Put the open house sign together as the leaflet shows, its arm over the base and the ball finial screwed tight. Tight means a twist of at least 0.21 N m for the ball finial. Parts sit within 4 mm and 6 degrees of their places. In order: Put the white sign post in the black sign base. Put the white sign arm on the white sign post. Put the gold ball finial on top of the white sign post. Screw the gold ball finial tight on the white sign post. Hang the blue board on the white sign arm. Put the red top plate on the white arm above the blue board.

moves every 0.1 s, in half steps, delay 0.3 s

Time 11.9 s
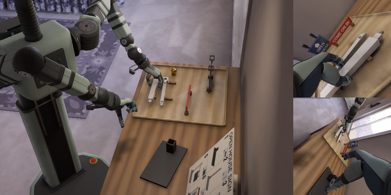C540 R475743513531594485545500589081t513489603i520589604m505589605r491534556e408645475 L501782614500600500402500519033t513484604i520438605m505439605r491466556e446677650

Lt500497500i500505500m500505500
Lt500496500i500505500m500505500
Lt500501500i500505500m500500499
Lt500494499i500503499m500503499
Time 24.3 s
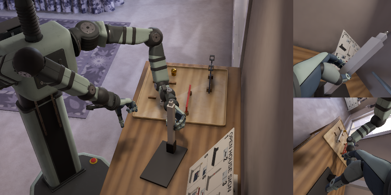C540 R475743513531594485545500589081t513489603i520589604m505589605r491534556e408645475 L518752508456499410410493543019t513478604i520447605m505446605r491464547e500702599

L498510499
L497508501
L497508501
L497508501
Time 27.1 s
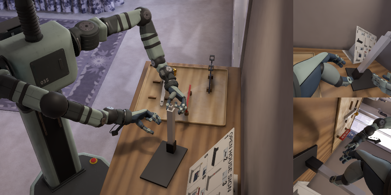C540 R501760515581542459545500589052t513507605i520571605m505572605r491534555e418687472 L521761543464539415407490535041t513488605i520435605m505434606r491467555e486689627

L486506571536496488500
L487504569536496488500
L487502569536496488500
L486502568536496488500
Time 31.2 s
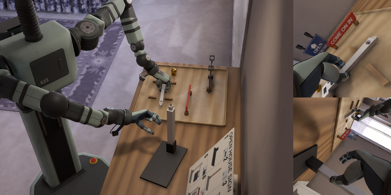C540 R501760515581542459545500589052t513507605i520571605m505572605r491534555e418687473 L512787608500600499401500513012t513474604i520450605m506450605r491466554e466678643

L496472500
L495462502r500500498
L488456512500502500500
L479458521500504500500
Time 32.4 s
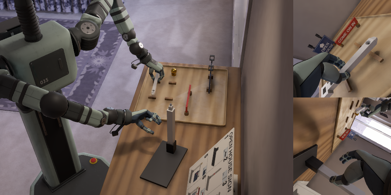C540 R501760515581542459545500589052t513507605i520571605m505572605r491534555e418687473 L503776618501600500402501518011t513474604i520450606m505450605r491465548e451668647

L496518500
L497516501
L497512501
L498506499
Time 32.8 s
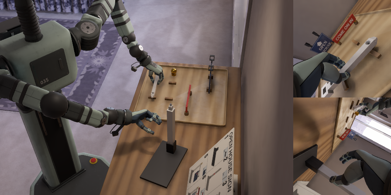C540 R501760515581542459545500589052t513507605i520571605m505572605r491534555e418687473 L503781618500600500402500519011t513474604i520450606m505450605r491464547e453671647

hold
hold
Lt502485495i499508497m500507497r500499500
L497498501t500495499i500503499m500503499r500499500
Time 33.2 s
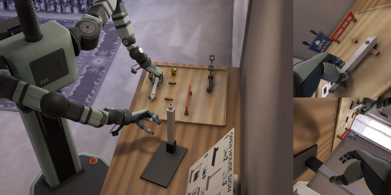C540 R501760515581542459545500589052t513507605i520571605m505572605r491534555e418687473 L503784618500600500402500518011t513474604i520450606m505450605r491464547e455674647

Lt500501500i500499500m500499500r500501500
L497496501r500501500
L498494499i500499500m500499500
L498488499t500500499i500499500m500499500
L497480505t500503500i500497500m500497500
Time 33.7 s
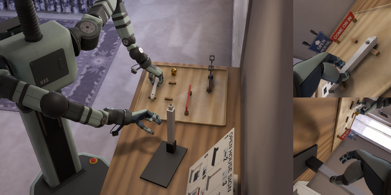C540 R501760515581542459546500589052t513507605i520571605m505572605r491534555e418687473 L503784618500600500402500519012t513475605i520450606m505450606r491464547e455674647

L499472513t500501500i500498500m500498500
L501466525t500504500i500495500m500495500r500500501
L504464537t500506500i500492500m500493500r500501504
L506468554t500509500i500490500m500490500r500500506
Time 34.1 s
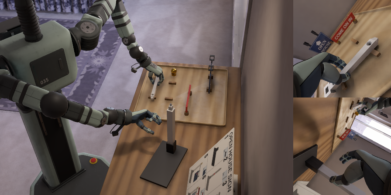C540 R501760515581542459545500589052t513507605i520571605m505572605r491534555e418687473 L503782619500600500402500519016t512476604i520448606m505448606r491465547e454672647

L504472562t500511500i500489499m500489499r500500506
L505478560t500512500i500489499m500488499r500501505
L503484550t500510500i500490500m500490500
L501490536t500506500
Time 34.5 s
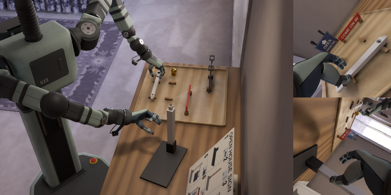C540 R501760515581542459545500589052t513507605i520571605m505572605r491534555e418687473 L504776625500600500402500519026t512481604i520442606m505442606r491465549e449665647

L501494522r500500501
hold
hold
L498498499
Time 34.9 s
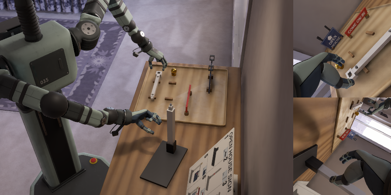C540 R501760515581542459545500589052t513507605i520571605m505572605r491534555e418687473 L505771637500600500402500519054t512494604i520428605m505428605r492466555e447662647

hold
hold
L500506500500502500500
L500514500
L502526501
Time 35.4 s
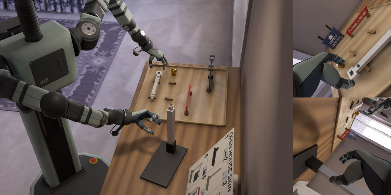C540 R501760515581542459545500589052t513507605i520571605m505572605r491534555e418687473 L505771638500600500402500518055t512495604i520427606m505427606r491466555e447662647

L504536502t500497500m500502500
L503540499t500494500i500504500m500505500
L500538500e511538505
L498528499t500495500m500505500
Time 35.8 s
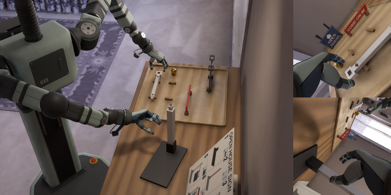C540 R501760515581542459545500589052t513507605i520571605m505572605r491534555e418687473 L506776639500600500402500519055t512495604i520427606m505427606r491466555e448665647

L496516498t500496500i500504500m500505500
Lt500496500i500504500m500506500
Lt500496500i500505500m500506500
Lt500496500i500505500m500506500
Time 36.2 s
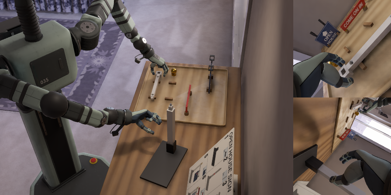C540 R501760515581542459545500589052t513507605i520571605m505572605r491534555e418687473 L507783638500600500402500519045t512489604i520431606m505433606r491466555e451672648

Lt500496500i500506500m500506500
Lt500496500i500506500m500506500
Lt500496500i500506500m500506500
Lt500501500i500506500m500501500
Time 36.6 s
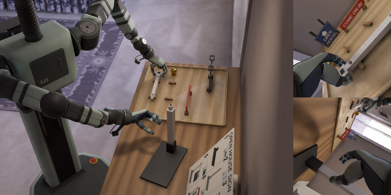C540 R501760515581542459546500589052t513507605i520571605m505572605r491534555e418687473 L507784638500600500402500519034t512484604i520436606m505440606r491466555e451673648

Li500506500m500500499
Lt500494499i500503499m500504498
Lt501481496i499507498m500510497r500500498
Lt503470491i498512496m499514495
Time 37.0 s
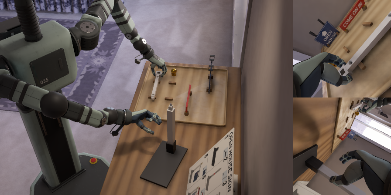C540 R501760515581542459545500589052t513507605i520571605m505572605r491534555e418687473 L507784638500600500402500519029t512484605i520442606m505443606r491466555e451673648

Lt503468489i498514495m499515494r500500497
L497496501i498515495m499516493
L499490502r500500498
L497478501r500500498
L498464499r500500498
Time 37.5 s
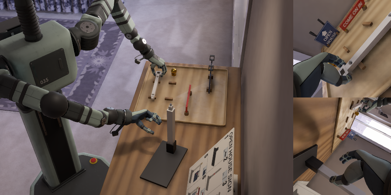C540 R501760515581542459545500589052t513507605i520571605m505572605r491534555e418687473 L507784638500600500402500519025t513482604i520444605m505444605r491466553e451673648

L500452496
L503440488r500500498
L512436475500502500500
L521440461500504500500
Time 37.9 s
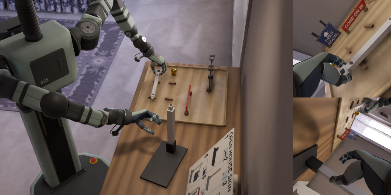C540 R501760515581542459545500589052t513507605i520571605m505572605r491534555e418687473 L507779639500600500402500519025t513482604i520444605m505445605r492466551e450669648

L529446443498504499500r500499498
L536450428497504501500
L541450418497504501500
L544452412498506499500
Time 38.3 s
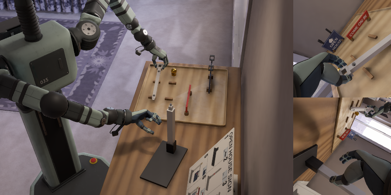C540 R501760515581542459546500589052t513507605i520571605m505572605r491534555e418687473 L510767633500600500402500521025t513482605i520444605m505445605r492466549e448659645

L542452411498506499500r500499499
L541454413499506502500
L541452413499504502500
L543452410498504499500
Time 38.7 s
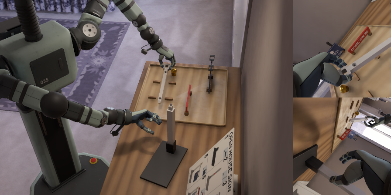C540 R501760515581542459546500589052t513507605i520571605m505572605r491534555e418687473 L519756616500600499403500524025t513482605i520444605m505445605r491465548e453654642

L543452410498506499500
L542450411498506499500
L544450412498506499500
L542452411
